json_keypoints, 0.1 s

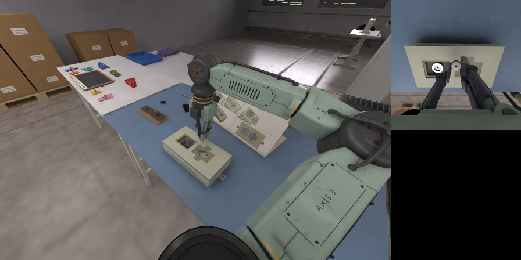R 635 76 120, -1 -1 -100, -51 -86 1, 19. Base. Head 12 42. Camera 238 18 504, 72 16 -67, 21 -98 0
{"arm": {"points": [635.7, 77.3, 239.6, 644.5, 93.1, 119.4, 624.7, 59.8, 119.8]}, "base": [0.0, 0.0, 0.000], "head": [0.211, 0.738]}

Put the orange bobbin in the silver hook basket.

{"arm": {"points": [635.8, 122.6, 242.5, 642.4, 134.9, 122.5, 627.5, 109.9, 122.6]}}
